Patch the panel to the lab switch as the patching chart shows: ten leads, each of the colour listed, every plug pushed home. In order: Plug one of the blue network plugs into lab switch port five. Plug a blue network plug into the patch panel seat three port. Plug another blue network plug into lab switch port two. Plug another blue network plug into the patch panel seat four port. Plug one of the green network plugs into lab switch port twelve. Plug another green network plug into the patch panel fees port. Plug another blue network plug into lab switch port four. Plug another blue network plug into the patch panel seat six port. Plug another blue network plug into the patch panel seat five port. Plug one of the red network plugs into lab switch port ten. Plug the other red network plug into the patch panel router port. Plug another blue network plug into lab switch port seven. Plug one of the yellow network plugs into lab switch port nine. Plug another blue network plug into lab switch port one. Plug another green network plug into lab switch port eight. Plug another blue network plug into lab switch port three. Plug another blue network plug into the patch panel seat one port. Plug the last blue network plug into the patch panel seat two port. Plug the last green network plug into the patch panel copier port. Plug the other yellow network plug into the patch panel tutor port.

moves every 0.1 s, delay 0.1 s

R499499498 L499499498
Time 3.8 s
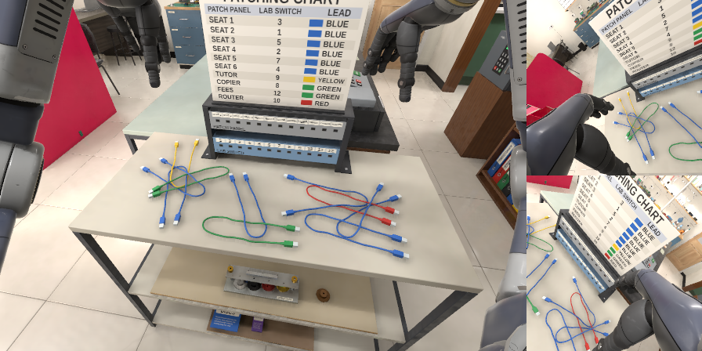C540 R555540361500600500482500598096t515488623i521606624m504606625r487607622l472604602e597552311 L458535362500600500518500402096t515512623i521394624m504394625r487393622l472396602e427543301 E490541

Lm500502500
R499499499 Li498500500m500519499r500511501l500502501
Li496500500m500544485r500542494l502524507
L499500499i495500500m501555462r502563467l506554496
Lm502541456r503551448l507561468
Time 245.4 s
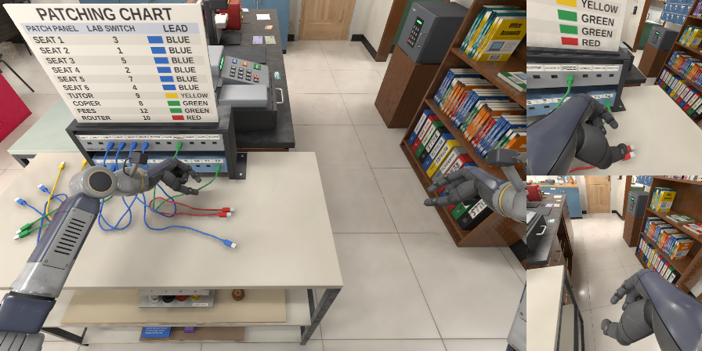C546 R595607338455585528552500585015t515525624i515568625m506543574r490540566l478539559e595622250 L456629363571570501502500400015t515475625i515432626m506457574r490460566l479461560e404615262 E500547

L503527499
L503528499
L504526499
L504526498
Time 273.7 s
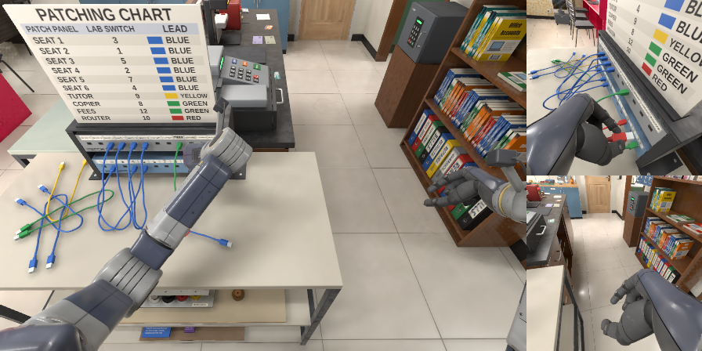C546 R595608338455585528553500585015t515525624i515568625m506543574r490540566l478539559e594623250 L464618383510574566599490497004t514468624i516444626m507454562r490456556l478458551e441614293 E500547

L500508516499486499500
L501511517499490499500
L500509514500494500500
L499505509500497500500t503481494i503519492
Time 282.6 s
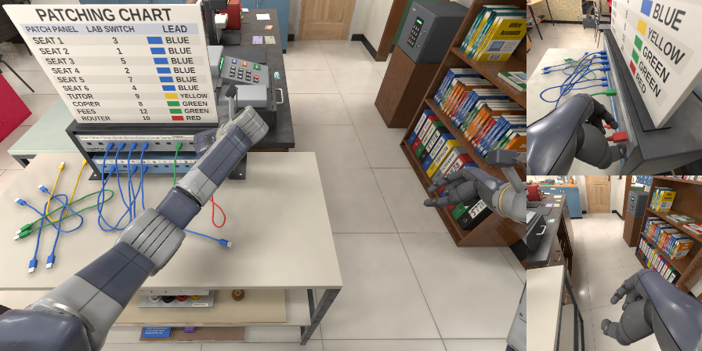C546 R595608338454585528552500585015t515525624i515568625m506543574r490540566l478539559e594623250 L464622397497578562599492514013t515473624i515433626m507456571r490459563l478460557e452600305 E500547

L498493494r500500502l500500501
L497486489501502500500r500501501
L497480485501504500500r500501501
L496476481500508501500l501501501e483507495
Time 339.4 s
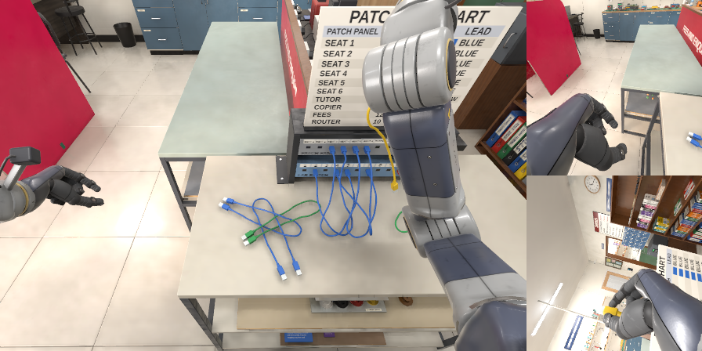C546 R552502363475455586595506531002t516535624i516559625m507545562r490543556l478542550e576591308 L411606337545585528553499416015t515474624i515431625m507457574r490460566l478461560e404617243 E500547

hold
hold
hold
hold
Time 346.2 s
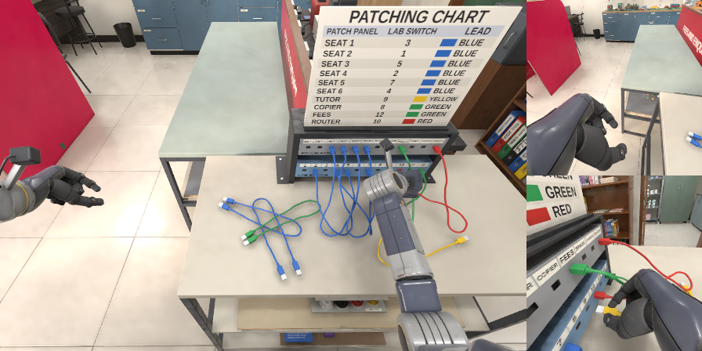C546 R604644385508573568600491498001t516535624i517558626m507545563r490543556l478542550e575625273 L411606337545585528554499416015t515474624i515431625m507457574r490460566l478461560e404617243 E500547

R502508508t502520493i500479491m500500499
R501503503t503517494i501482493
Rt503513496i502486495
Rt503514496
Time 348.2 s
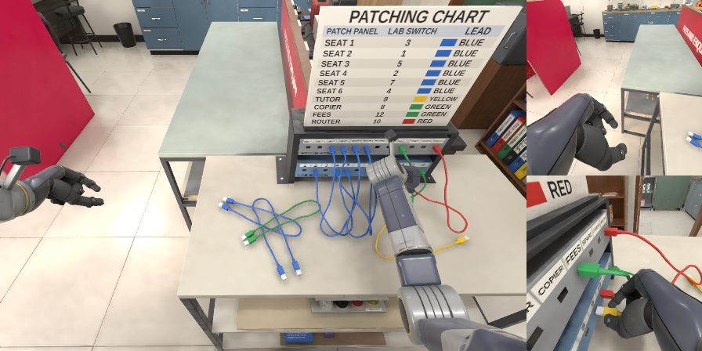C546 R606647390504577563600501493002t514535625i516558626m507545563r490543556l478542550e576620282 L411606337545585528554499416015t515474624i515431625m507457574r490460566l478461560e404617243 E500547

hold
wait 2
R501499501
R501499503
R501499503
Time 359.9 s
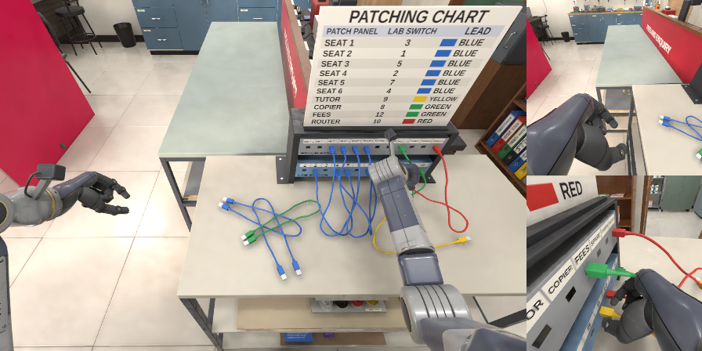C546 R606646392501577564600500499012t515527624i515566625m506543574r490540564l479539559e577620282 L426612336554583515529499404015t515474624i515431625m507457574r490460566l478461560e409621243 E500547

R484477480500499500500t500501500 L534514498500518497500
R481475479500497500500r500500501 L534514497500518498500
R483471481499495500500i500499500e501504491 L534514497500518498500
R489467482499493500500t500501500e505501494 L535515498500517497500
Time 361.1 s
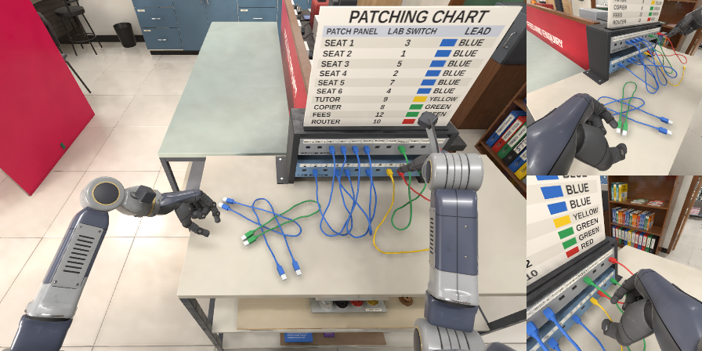C546 R597614365477580556592500538015t515526624i515568626m506543574r490540566l478539560e580626268 L472632334555576467450499414015t515474624i515431625m507457574r490460566l478461560e412621258 E500547

R501492472497481499500 L534514498499517498500e505493528
R500492471498481499500 L535515499499517498500e508492531
R499491471498481499500 L535514499499517498500
R499490472498481498500 L535513498499517498500
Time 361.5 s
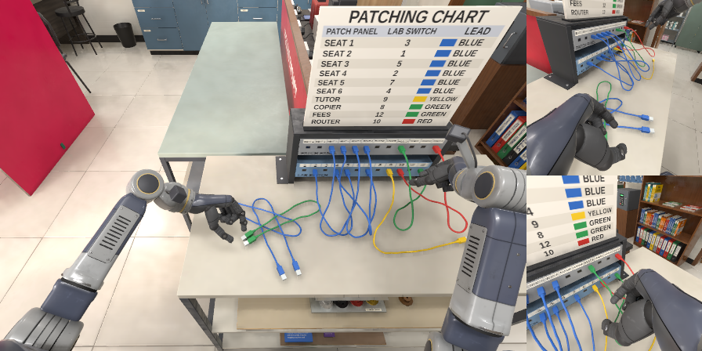C546 R596611353464582544578500563015t515525624i515568626m506543574r490540566l478539560e581627262 L487639333546574451428499430015t515474624i515431625m507457574r490460566l478461560e414618271 E500547

R500491473498482498500 L535513498499517498500
R501492475499483499500 L535514498498516499500
R501494481499487499500 L529516498499513499500
R500496487499492499500 L522518496499510499500
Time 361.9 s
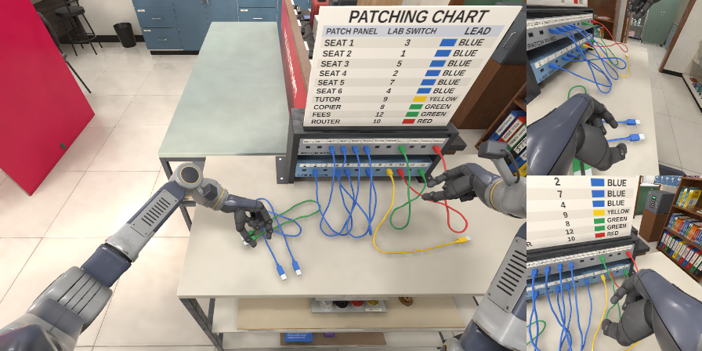C546 R596607341456584531558500581015t515525624i515568626m506543574r490540566l478539560e585626259 L502645332533572439413499452015t515474624i515431625m507457574r490460566l478461560e422614286 E500547

R499498493499496500500 L513519495500506499500
L506519496500503500500
L502515497
L501509498
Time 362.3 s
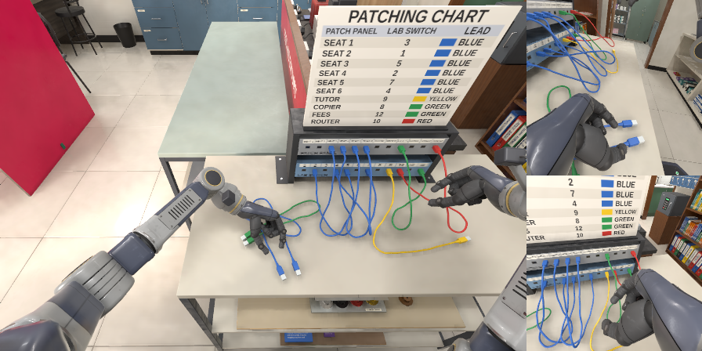C546 R596606337454585527552501586015t515525624i515568626m506543574r490540566l478539560e586625259 L509653330527571434408499462015t515474624i515431625m507457574r490460566l478461560e430613291 E500547

R499499499 L500504499
hold
hold
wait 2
R499499499 L498499499
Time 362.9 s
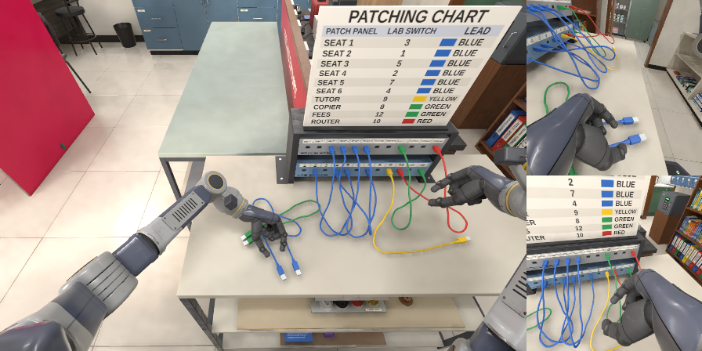C546 R596606337454585527552501586015t515525624i515568626m506543574r490540566l478539560e586625259 L509656330527571434408499461015t515474624i515431625m507457574r490460566l478461560e431613291 E500547

hold
R498499499
hold
hold
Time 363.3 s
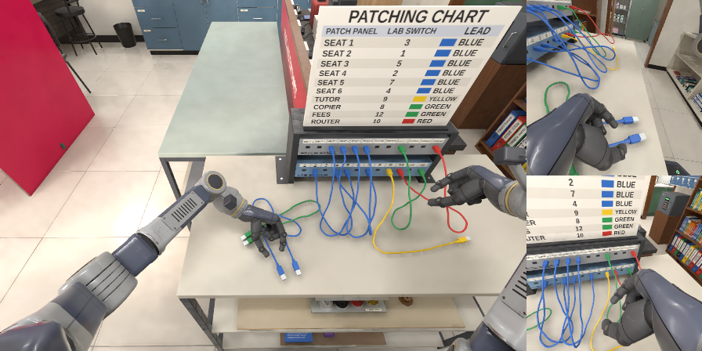C546 R596606337454585527552501586015t515525624i515568626m506543574r490540566l478539560e586625259 L509656330527571434408499461015t515474624i515431625m507457574r490460566l478461560e430613290 E500547

hold
L501502494e497500498
L503505488501500499500t500501500
L505509483t500496500i500505499m500500499r500500499l500500499
L506512481t500499500i500502500m500499500r500501500l501500500
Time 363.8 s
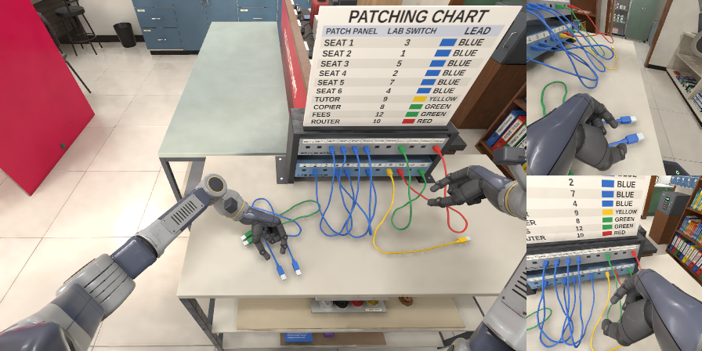C546 R596606337454585527552501586015t515525624i515568626m506543574r490540566l478539560e586625259 L510657328527571435408500461015t515474624i515431625m507457574r490460566l478461560e429614289 E500547

L505514484t501493499i501508499m500500499r500500499l501500499
L503513489t500499501i500501501m500500501r500500501l501500500
L501510494t500498501i500503501
L500507496t499498501i499503501l500500501
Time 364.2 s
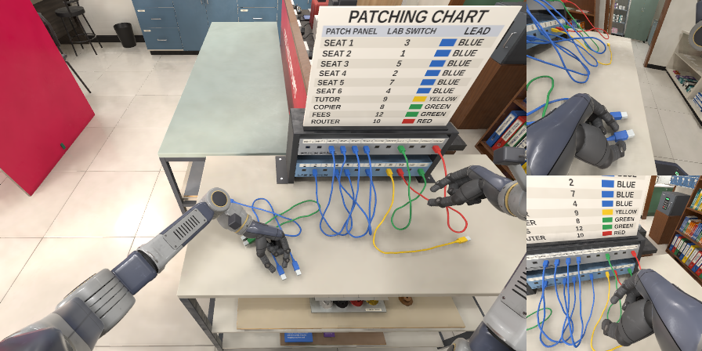C546 R596606337454585527552501586015t515525624i515568626m506543574r490540566l478539560e586625259 L512663322527571435408500461008t516470624i516437625m507457574r490460566l479461559e430618284 E500547

L499506497t498496500i500505500
Lt498495500i500507500
Lt498494499i500508499
Lt498494499i500508499
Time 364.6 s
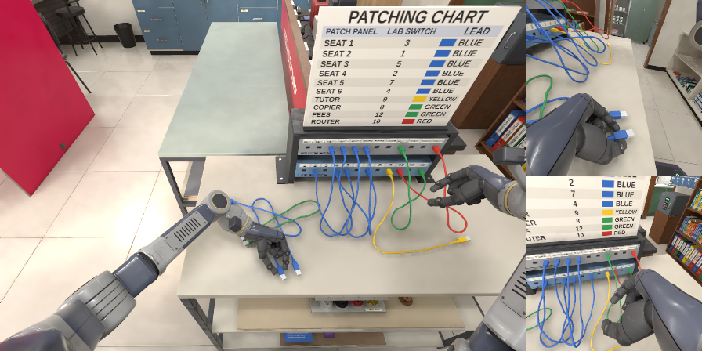C546 R596606338454585527552501586015t515525624i515568626m506543574r490540566l478539560e586625260 L513663322529571435408501461005t517468625i516439626m507457575r490460567l479461560e430619284 E500547

L498506497t499493498i501510497m500500499r500500499l500500499
Lt500482494i503520492m500500497r500500497l500500498
L498505497t501473488i505530485l501500497
L498502497t502471487i506531484m500500497r500500497
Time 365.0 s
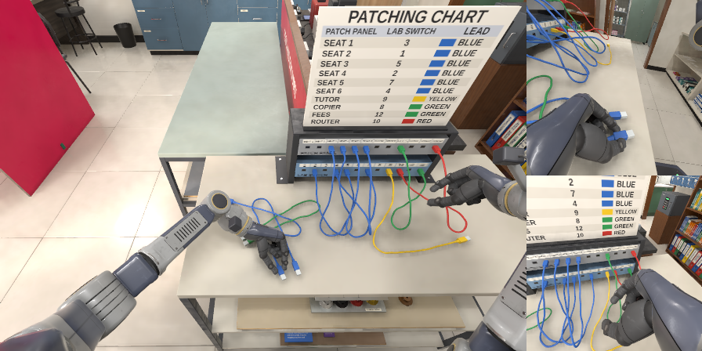C546 R596606338454585527552501586015t515525624i515568626m506543574r490540566l478539560e586625260 L513663322529571435408502461002t517466625i516442626m507457574r490460565l479461559e430619284 E500547

L498498497t502471487m500500497r500500497l501500497
L499493497m500500497r500500497
L499489498t501474489i505527487m500500497r500500497l500500498
L499488499t500482494i503519492m500500497r500500497l500500498
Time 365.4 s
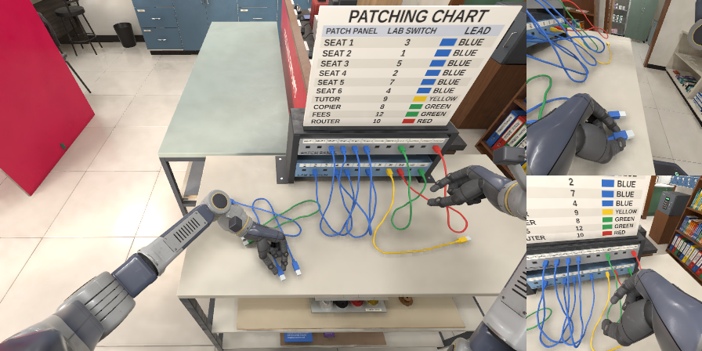C546 R596606337454585527552501586015t515525624i515568626m506543574r490540566l478539560e586625259 L513662321528571435408500461000t517465624i516443626m507457570r490460562l479461556e430619283 E500547

Lt500486495i503516494m500500497l500500498
L500497499m500500497r500499497l500499498
Lm500500497l500499498
Lm500500497
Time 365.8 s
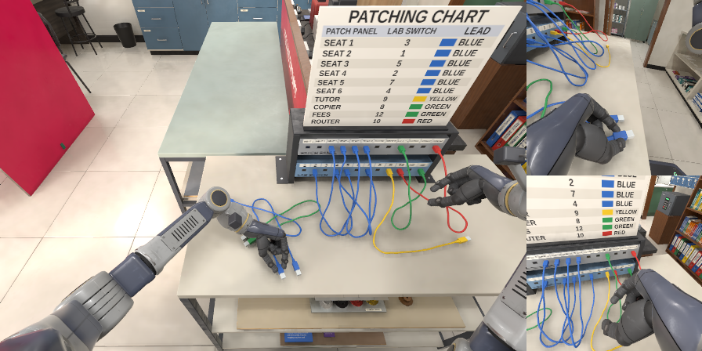C546 R596606337454585527552501586015t515525624i515568626m506543574r490540566l478539560e586625259 L513659321527571435408500461001t516466624i516442626m507456566r491460559l479461553e429618284 E500547

Li502516494m500499498r499499499l500499499
hold
L499499500
L498496500500497500500r500499499l500499499
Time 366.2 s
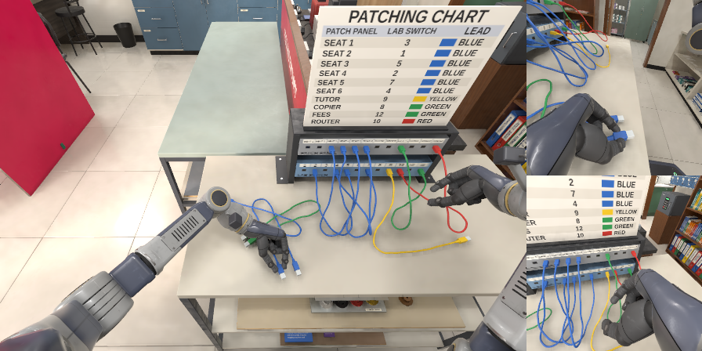C546 R596606337454585527552501586015t515525624i515568626m506543574r490540566l478539560e586625259 L513659321527571435408500462002t516466624i516442626m507456563r490459557l479459551e429618283 E500547

L497491502499494499500e493500496
L494483506496492498500
L491474512494490496500
L489467518491488495500
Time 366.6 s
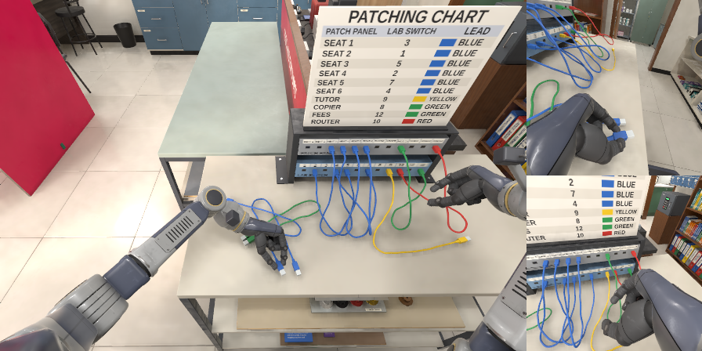C546 R596606337454585527552501586015t515525624i515568626m506543574r490540566l478539560e586625259 L512655322533569435411500454002t516466624i516442626m507455563r490458556l478458551e427618282 E500547

L488462521488488494500
L487460523487489492500
L487461522487489491500e493493506
L488461521488488491500t502486496r500499500
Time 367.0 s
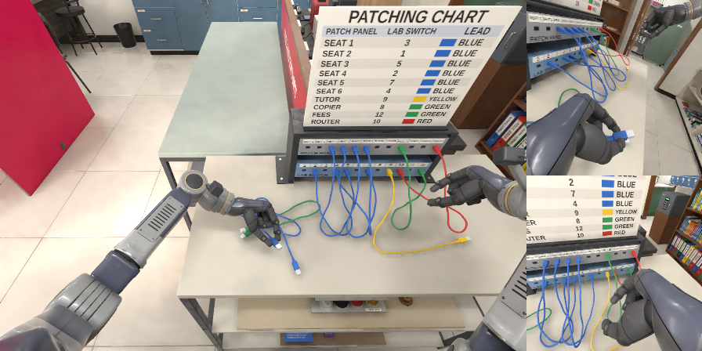C546 R596606337454585527552501586015t515525624i515568626m506543574r490540566l478539560e586625259 L508639332551554433420500439002t516466624i516442626m507455563r490458556l478458551e424617283 E500547

L489461519489488491500
L491461519489489490500
L491462519489489490500
L491462520490489490500
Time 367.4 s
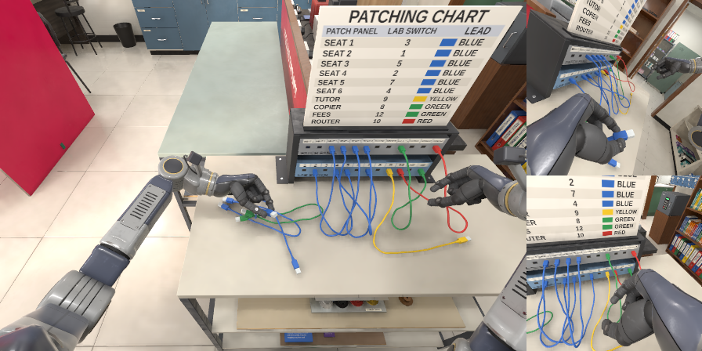C546 R596606337454585527552501586015t515525624i515568626m506543574r490540566l478539560e586625259 L504621341569534436432498426002t516466625i516442626m507455563r490457556l478458551e422615283 E500547

L491460519491488489500e496497501
L492459517492488489500
L493458514493488490500
L494455509494487490500
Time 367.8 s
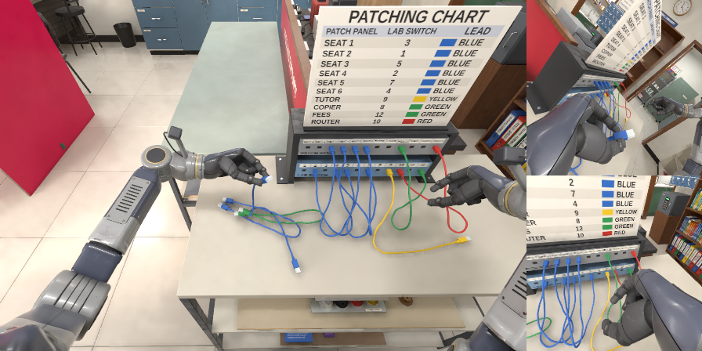C546 R596606337454585527552501586015t515525624i515568626m506543574r490540566l478539560e586625259 L500603350583513446446497416002t516466625i516442626m507455563r490457556l478458551e421615283 E500547

L495453505495487491500t502482494i503518493
L495451504496486492500t503479493i504521492e493500495
L496451503497486493500t503476491i504523490e491497498
R500499499 L496450503497486493500t503474490i504527488e492495501
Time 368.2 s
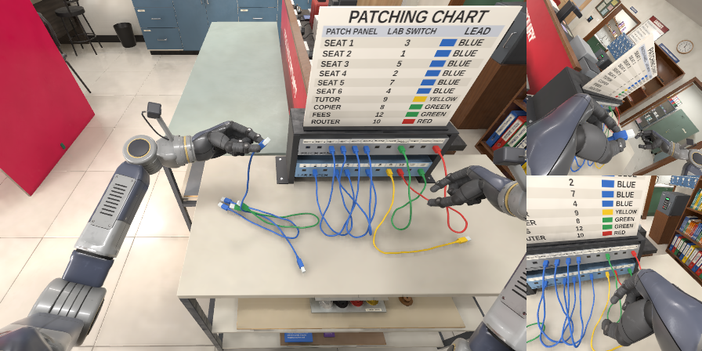C546 R596606337454585527552501586015t515525624i515568626m506543574r490540566l478539560e586625259 L499582355593498463463496407002t516466625i517442626m507455563r490457556l478458551e419616281 E500547

L496448503497486492500t503482494i499520492m500499499e492492504
L497448503498487492500t504486495i500516494e491489508
L498450504498487492500e490485511
L499450503498486492500t502483494i503518493
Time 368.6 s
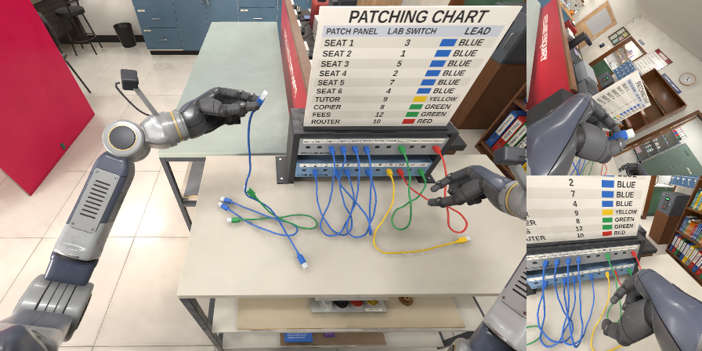C546 R596606337454585527552501586015t515525624i515568626m506543574r490540566l478539560e586625259 L497559357598487483482495402002t517466625i516442626m507455562r490457556l478458551e415612282 E500547

L500449502499486492500t501480492i504521491
L500448501500486492500t501482493i504519492
L500447502500486492500t500484495i503517494
L501448503500487492500t501481493i502520492
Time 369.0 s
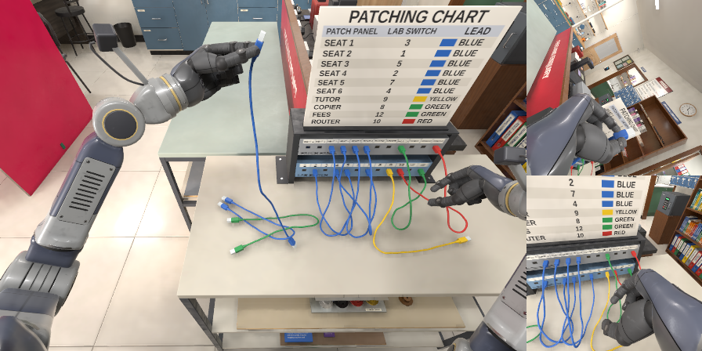C546 R596606337454585527552501586015t515525624i515568626m506543574r490540566l478539560e586625259 L497537360597476504503495400002t518465624i518442626m507454562r490457556l478458551e411603289 E500547

L501448503500487492500t501484495i500517494
L499450503500486492500t501481494i501520492
L498455503501487492500t502479492i502523490e528484524
L499466502501490494500t502476490i505525489e520484518
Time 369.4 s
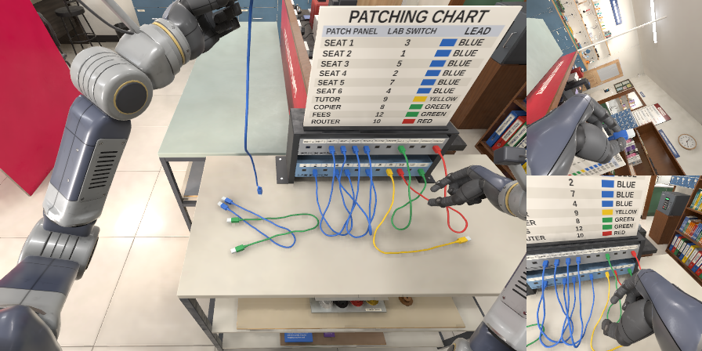C546 R596606337454585527552501586015t515525624i515568626m506543574r490540566l478539560e586625259 L497514362591465522522495403002t518465625i515442626m507454562r490457556l478458551e420595301 E500547

L499477501500494496500t503473489i506528487
L499488500500497498500t502475490i505526488
Lt501484494i503518493r499499499
Lt500486495i502515494
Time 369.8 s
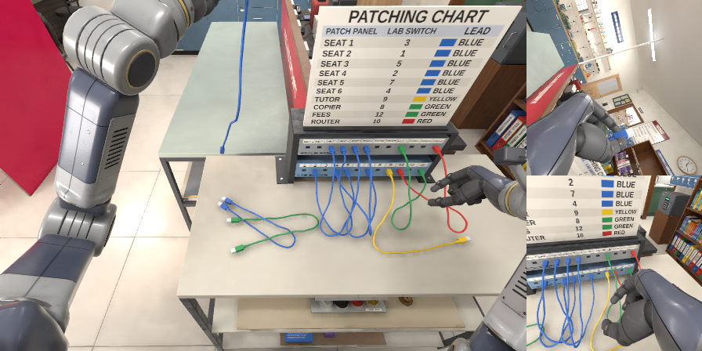C546 R596606337454585527552501586015t515525624i515568626m506543574r490540566l478539560e586625259 L497503364586459531531494405002t518465625i516442626m507454562r490457556l478458551e426590307 E500547

hold
L499500498
hold
L499500498
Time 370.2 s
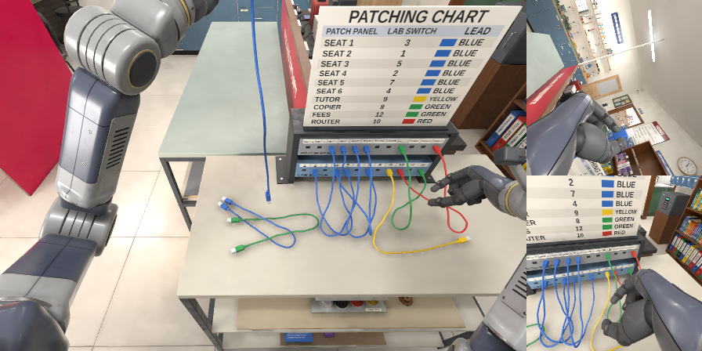C546 R596606337454585527552501586015t515525624i515568626m506543574r490540566l478539560e586625259 L497503364586459531531494405002t518465624i516442626m507454562r489456555l478458550e426590307 E500547

hold
hold
hold
hold
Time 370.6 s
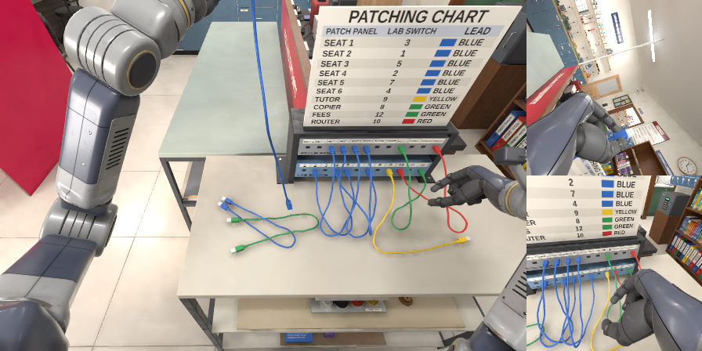C546 R596606337454585527552501586015t515525624i515568626m506543574r490540566l478539560e586625259 L497503363586459531531494405002t518465624i516442626m507454562r489456555l478458550e426590307 E500547

hold
hold
hold
hold
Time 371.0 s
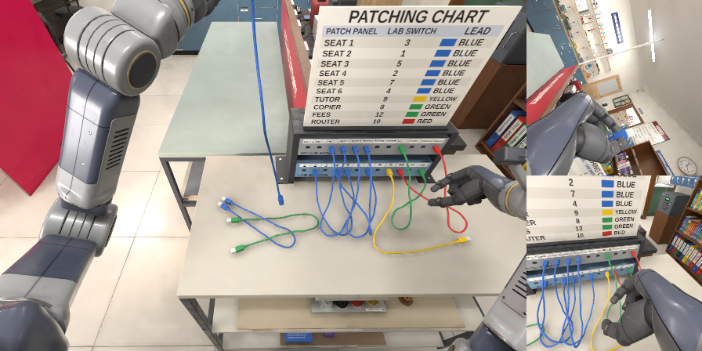C546 R596606337454585527552501586015t515525624i515568626m506543574r490540566l478539560e586625259 L497503363586459531531494405002t518465624i516442626m507454562r489456555l478458550e426590307 E500547

hold
hold
hold
hold
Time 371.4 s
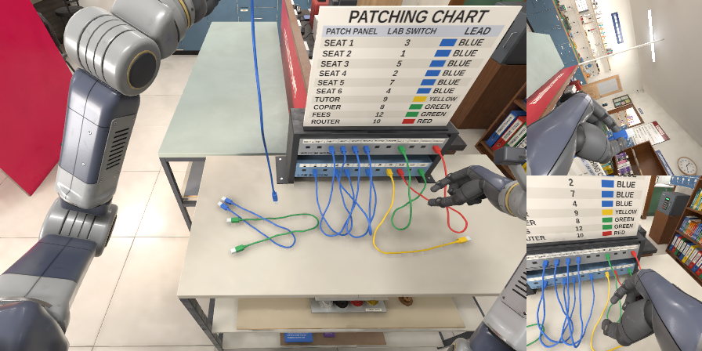C546 R596606337454585527552501586015t515525624i515568626m506543574r490540566l478539560e586625259 L497503363586459531531494405002t518465624i516442626m507454562r489456555l478458550e426590307 E500547

hold
hold
hold
Lt499486495i503516494
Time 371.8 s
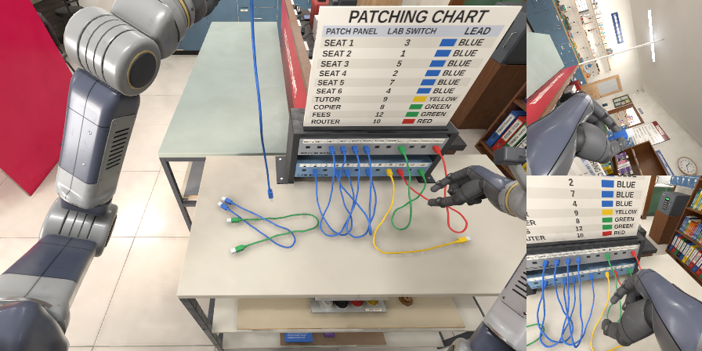C546 R596606337454585527552501586015t515525624i515568626m506543574r490540566l478539560e586625259 L497503363586459531531494405002t518465624i516442626m507454562r489456555l478458550e426590307 E500547

hold
hold
hold
hold
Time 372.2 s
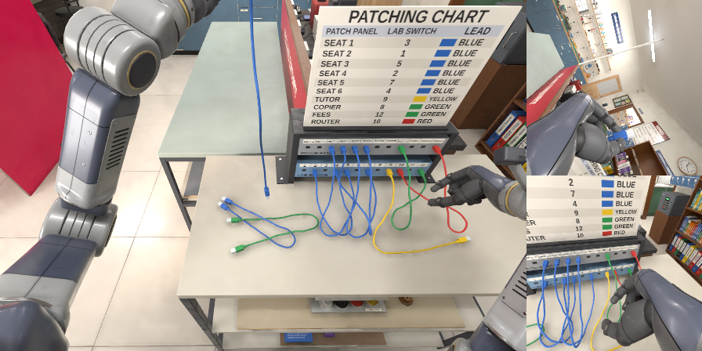C546 R596606337454585527552501586015t515525624i515568626m506543574r490540566l478539560e586625259 L497503363586459531531494405003t516466624i516442626m507454562r489456555l478458550e426590307 E500547

hold
hold
hold
hold
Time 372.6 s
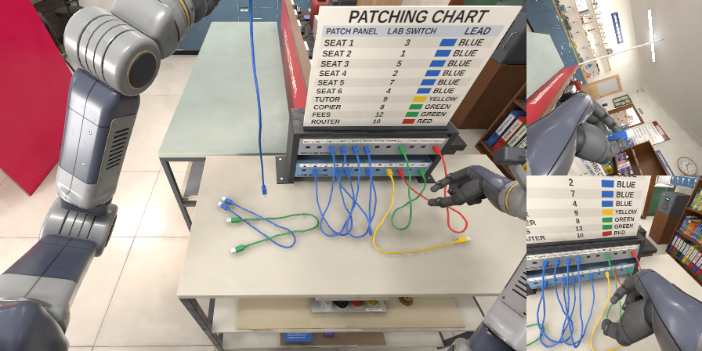C546 R596606337454585527552501586015t515525624i515568626m506543574r490540566l478539560e586625259 L497503363586459531531494405003t516466624i516442626m507454562r489456555l478458550e426590307 E500547

hold
hold
hold
Lt502485496i502515495
